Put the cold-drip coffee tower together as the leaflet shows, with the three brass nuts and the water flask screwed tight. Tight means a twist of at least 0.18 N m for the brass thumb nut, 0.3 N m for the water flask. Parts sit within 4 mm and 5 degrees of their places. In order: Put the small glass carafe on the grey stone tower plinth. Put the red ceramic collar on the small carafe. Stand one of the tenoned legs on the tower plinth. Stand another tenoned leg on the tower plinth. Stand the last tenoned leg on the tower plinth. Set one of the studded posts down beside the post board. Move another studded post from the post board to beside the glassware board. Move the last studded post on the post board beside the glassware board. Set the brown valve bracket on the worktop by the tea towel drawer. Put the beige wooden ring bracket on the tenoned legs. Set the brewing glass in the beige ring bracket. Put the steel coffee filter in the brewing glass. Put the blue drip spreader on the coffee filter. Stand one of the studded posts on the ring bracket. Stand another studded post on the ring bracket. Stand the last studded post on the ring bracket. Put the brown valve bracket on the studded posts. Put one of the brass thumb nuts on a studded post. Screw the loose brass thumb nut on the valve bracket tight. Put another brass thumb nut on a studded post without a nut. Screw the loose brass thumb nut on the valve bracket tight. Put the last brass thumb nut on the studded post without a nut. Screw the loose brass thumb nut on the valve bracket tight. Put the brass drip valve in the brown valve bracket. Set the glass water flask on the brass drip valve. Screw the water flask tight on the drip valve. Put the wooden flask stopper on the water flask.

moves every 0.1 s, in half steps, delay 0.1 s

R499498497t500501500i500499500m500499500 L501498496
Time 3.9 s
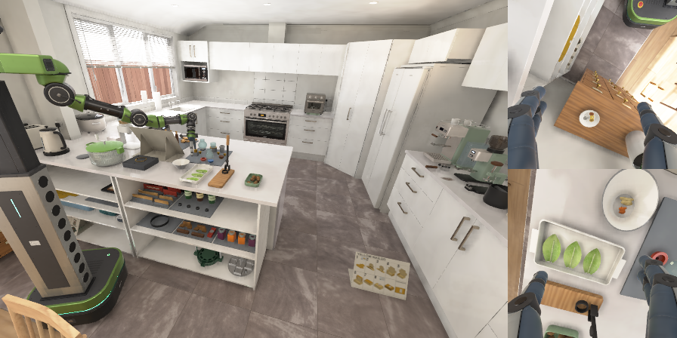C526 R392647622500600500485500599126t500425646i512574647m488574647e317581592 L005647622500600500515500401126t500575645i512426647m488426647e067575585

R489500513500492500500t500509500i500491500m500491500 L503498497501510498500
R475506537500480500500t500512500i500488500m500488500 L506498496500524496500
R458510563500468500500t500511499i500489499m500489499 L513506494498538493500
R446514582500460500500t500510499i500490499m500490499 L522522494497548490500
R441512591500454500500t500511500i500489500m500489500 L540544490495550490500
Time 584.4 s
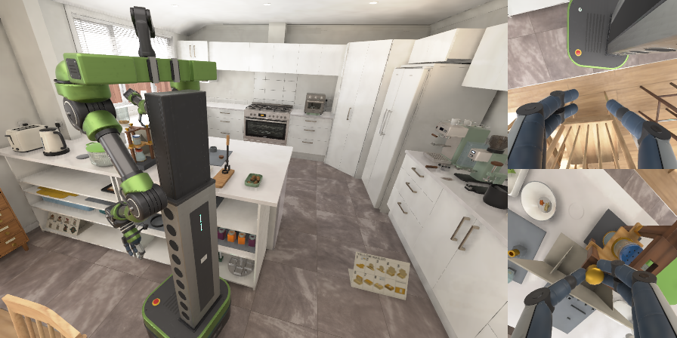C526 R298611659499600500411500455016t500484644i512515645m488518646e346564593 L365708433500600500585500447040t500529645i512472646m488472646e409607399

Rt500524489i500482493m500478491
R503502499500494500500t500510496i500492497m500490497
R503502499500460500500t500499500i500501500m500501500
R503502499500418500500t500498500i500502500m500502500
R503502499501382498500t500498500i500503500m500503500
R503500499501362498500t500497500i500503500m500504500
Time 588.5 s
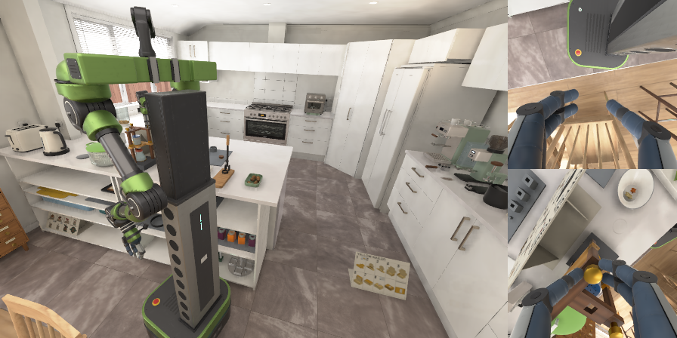C526 R298611659500600500550500413023t500478646i512517647m488519647e360594588 L365708433500600499585500447040t500529645i512472646m488472646e409607399

R501504498500560500500t500526489i500484493m500481493
R501502496500602500500t500526487i500482492m500477491
R501502498500634500500t500527486i500480491m500475490
R499502497500646500500t500527486m500474489
R498500499501652498500i500480491
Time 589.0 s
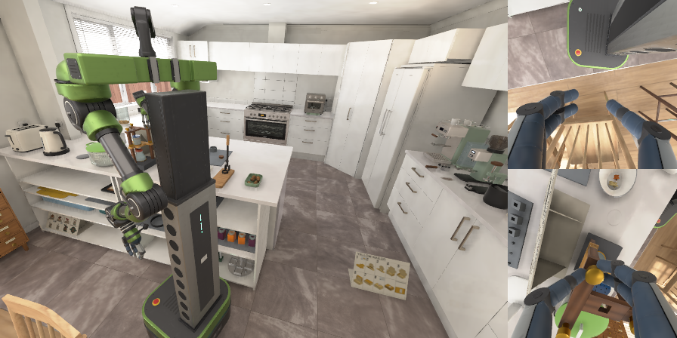C526 R298611659499600499512499401016t500484644i512515645m488519646e357591587 L365708433500600499585500447040t500529645i512472646m488472646e409607399

R500500500501650498500
R500500500501646496500
R502500501501634496500t500521490i500484493m500480492
R504500500501596496500t500507497i500495498m500493498
R505500498501548498500t500499500i500501500m500501500
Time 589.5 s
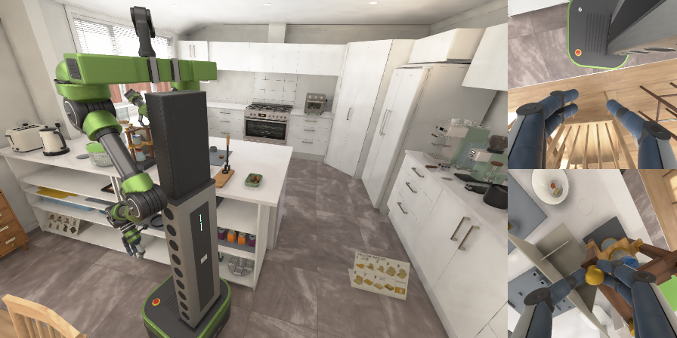C526 R297611659499600499424499435016t500484644i512515645m488519646e348572591 L365708433500600500585500447040t500529645i512472646m488472646e409607399

R506502496501482498500t500498500i500502500m500502500
R503500497500426500500t500497500i500503500m500503500
R503500497500384500500t500497500i500504500m500504500
R503498497500362500500t500497500m500503500
R506498496503354499500m500501500
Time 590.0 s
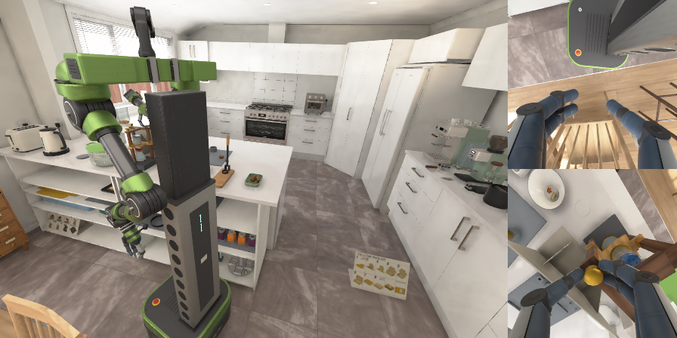C526 R297612659499600499430499429024t500479644i512518645m488522646e348575591 L365708433500600499585500447040t500529645i512472646m488472646e409607399

R505498498504350500500
R507498498504350501500i500502500
R504498500504352501500t500500501i500500501m500498500
R504492501504386501500t500505501i500498501m500490500
R504488501504428501500t500498501i500497501
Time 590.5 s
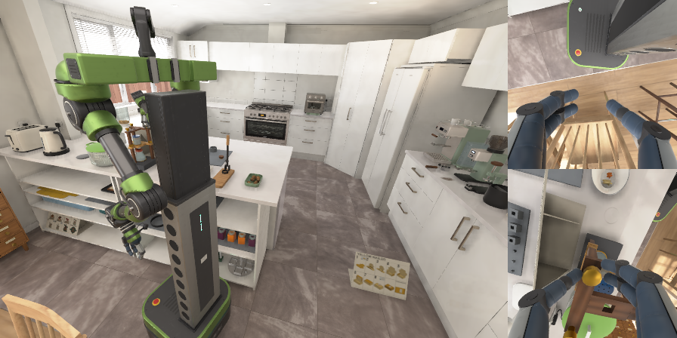C526 R298612658500600499521499402028t500477645i512521646m488523646e357592587 L365708433500600500585500447040t500529645i512472646m488472646e409607399

R502488501i500496500m500495500
R503490499i500495500m500501500
Rt500505499i500498499m500497499
Rt500516495i500492497m500488496
Rt500526489i500484493m500480492
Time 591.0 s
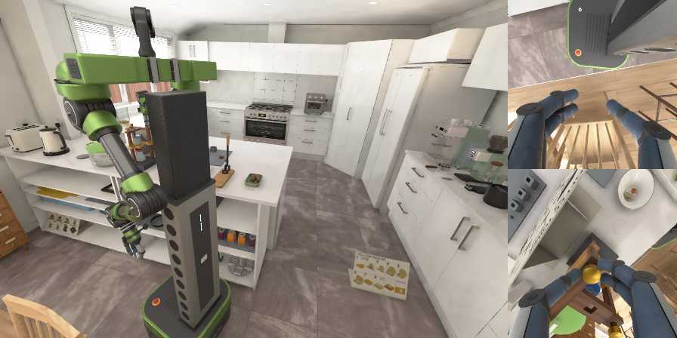C526 R298610659500600501550501414023t500476645i512516646m488517647e360594588 L365708433500600499585500447040t500529645i512472646m488472646e409607399

Rt500529485i500480491m500475488
Rt500526487i500483492
R501498496t500520491i500487495m500478491
R501500496500500500500t500519493i500489496m500480492
R501504498
R501506498500502500500t500519492
R501508498500536500500t500521491i500487495m500479491
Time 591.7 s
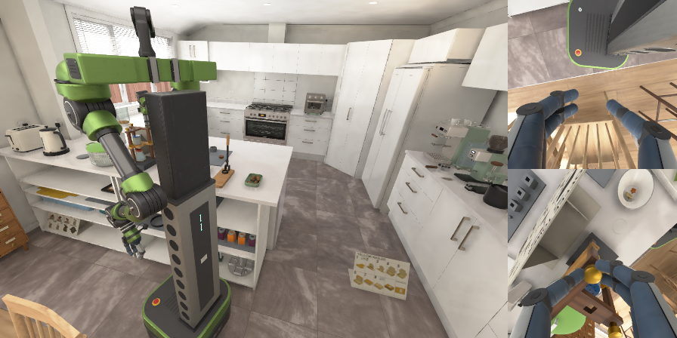C526 R298611659500600500550500414016t500481644i512513645m488517646e360594588 L365708433500600499585500447040t500529645i512472646m488472646e409607399

R501508498500582500500t500523489i500485493m500476490
R499506497498622499500t500526487i500483492m500474488
R499506497500642500500t500527487i500482492m500473488
R499506497500650500500
R501506498503652499500m500473487
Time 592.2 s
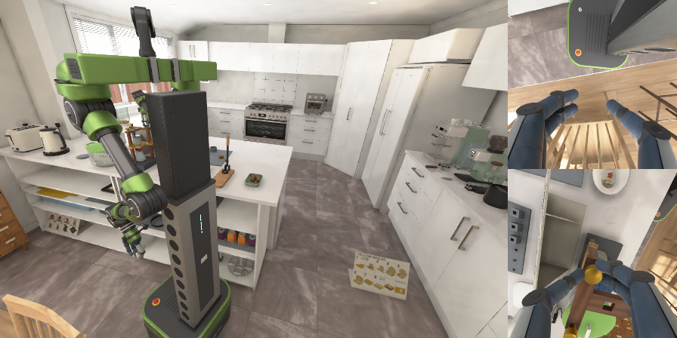C526 R298611659499600499502499400016t500482644i512512645m488517646e356590587 L365708433500600500585500447040t500529645i512472646m488472646e409607399

R501506498501650498500
R500506500501644496500
R502506501501618496500t500514495i500491497m500486495
R504506500501576496500t500499500i500499500m500499500
R504506500501516498500t500499500i500501500m500501500
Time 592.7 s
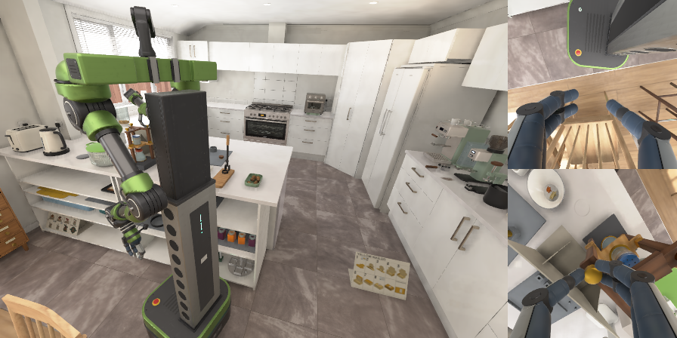C526 R297611659499600500419499441016t500482644i512512645m488517646e347569592 L365708433500600500585500447040t500529645i512472646m488472646e409607399

R504508500501454498500t500498500i500503500m500502500
R504506500500404500500t500497500i500504500m500503500
R505502498501372498500t500497500i500504500m500504500
R508498497501358498500m500503500
R508496497503352499500
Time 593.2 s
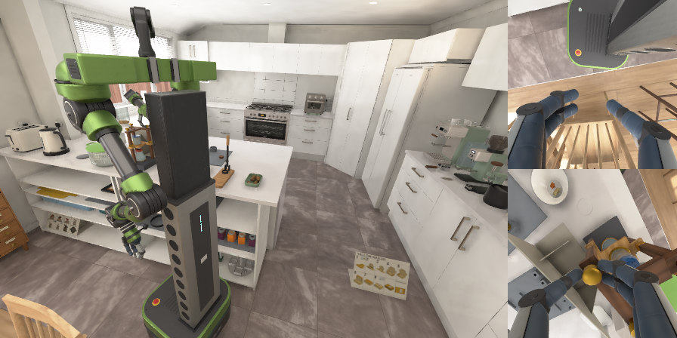C526 R297612659499600499437499423025t500477644i512517645m488521647e349577590 L365708433500600499585500447040t500529645i512472646m488472646e409607399

R507496498502350501500t500501500i500504501m500503500
R504498500504350501500t500500501i500505501
R504496501504366501500t500504501i500498501m500495500
R504490501504406501500t500509501i500497501m500495500
R502488501t500504501m500495500
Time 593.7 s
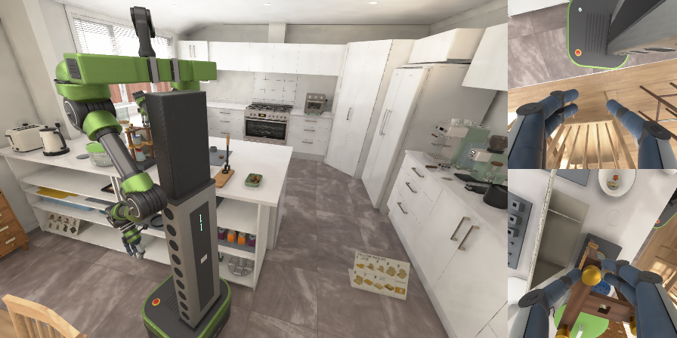C526 R298612659501600499530499405028t500477645i512521646m488523647e358593587 L365708433500600500585500447040t500529645i512472646m488472646e409607399

R501492498t500498500i500496500m500494500
R501498496t500504498i500498499m500495498
R501502496500498500500t500518493i500490496m500488495
R501504496500516500500t500528487i500483493m500482492
R501504496500558500500t500527486i500482492m500479491
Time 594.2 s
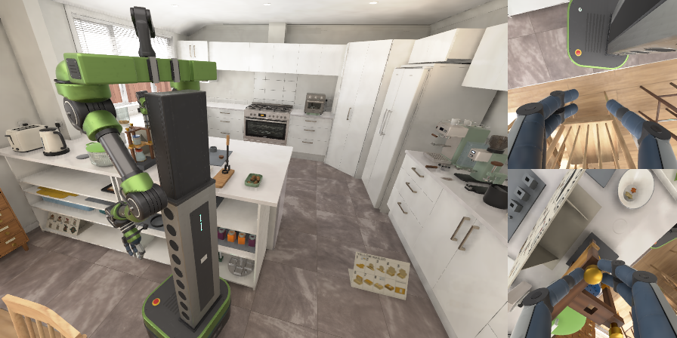C526 R298611659500600500550500414018t500482645i512515646m488519647e360594588 L365708433500600499585500447040t500529645i512472646m488472646e409607399

R501502496499602502500t500524488i500483493
R500502496500632500500t500523489i500484493
R500502496500646500500t500525487i500482492m500476490
R499500497501652498500t500527486i500480492m500474489
R501500498503652499500
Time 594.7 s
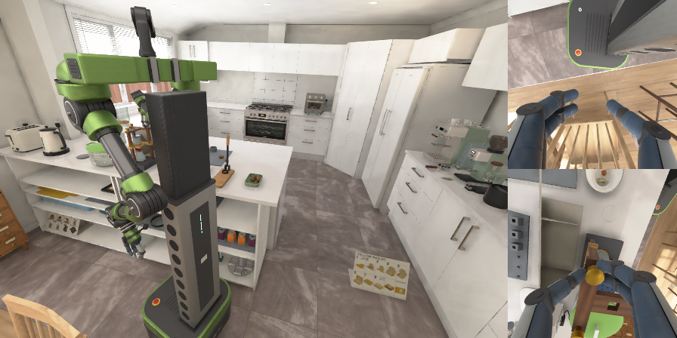C526 R298611659499600499493499400016t500484644i512514645m488519646e355589587 L365708433500600499585500447040t500529645i512472646m488472646e409607399

R500500500503648497500
R500500500503634497500t500521490i500485494m500480492
R503500499501598496500t500507497i500495498m500493498
R505502498501550498500t500499500i500501500m500501500
R505502498501482498500t500498500i500502500m500502500
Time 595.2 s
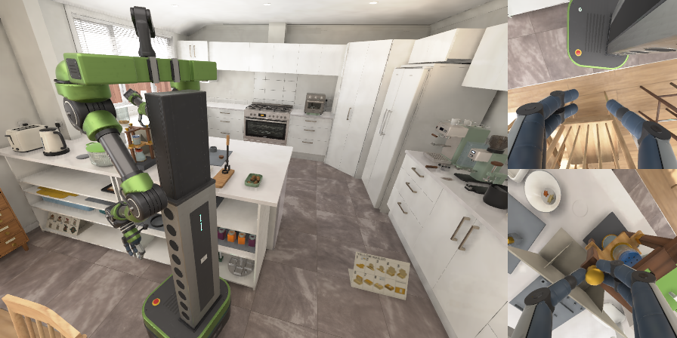C526 R297611659499600500416499446016t500483644i512514645m488519647e347568592 L365708433500600500585500447040t500529645i512472646m488472646e409607399

R505502498500426500500t500498500i500503500m500503500
R505500498500384500500t500497500i500504500m500504500
R505498498501364498500t500495501i500507501
R505496498503354499500t500494501m500502500
R504496500503350499500i500505501
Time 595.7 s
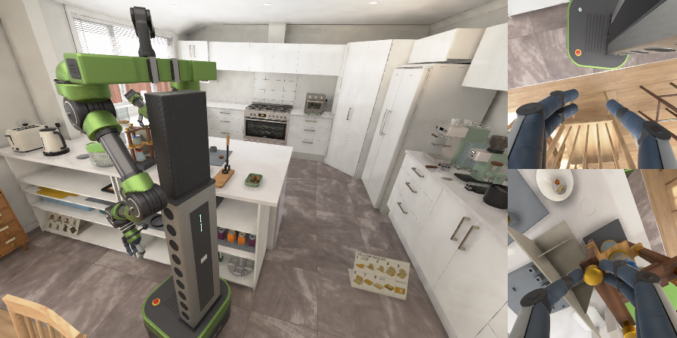C526 R297612659499600499444499417026t500478645i512519645m488524647e350580589 L365708433500600499585500447040t500529645i512472646m488472646e409607399

R504498500504350501500
R504498500504352501500t500502500i500498500m500497500
R502494501504386501500t500511500i500492500m500489500
R502488501502428501500t500505499i500496499m500495499
Rt500514495i500489497m500488496
